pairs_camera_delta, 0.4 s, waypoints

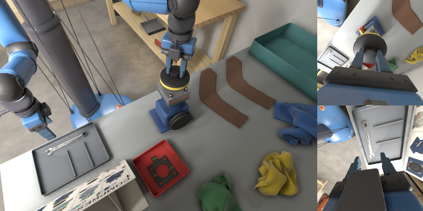R -393 83 651, 0 58 81, 50 70 -51, 60. L 58 -119 617, -2 61 79, 94 29 -20, 36. Base. Camera 1589, 0 -57 -82

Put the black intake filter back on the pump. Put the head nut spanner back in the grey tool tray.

R: position x=+0 y=+0 z=+0 rotation rx=+0.8 ry=+0.4 rz=+0.4 | L: position x=+2 y=+1 z=+0 rotation rx=+0.0 ry=+29.0 rz=+41.9 grip=-36 | base forward=+0 left=+0 turn_left=+0.0
